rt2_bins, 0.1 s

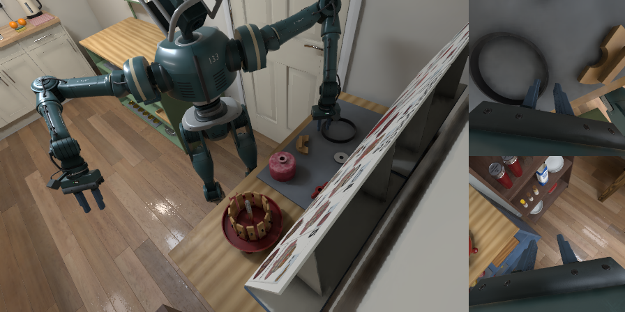R 407 -469 1059, 49 -6 -87, -13 -99 0, 40. L 220 466 869, 0 0 -100, -27 -96 0, 28. Base. Camera 924 -15 1701, -64 5 -76, 26 95 -16

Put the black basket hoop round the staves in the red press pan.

0 128 128 128 128 128 128 162 128 128 126 128 128 128 190 128 128 128
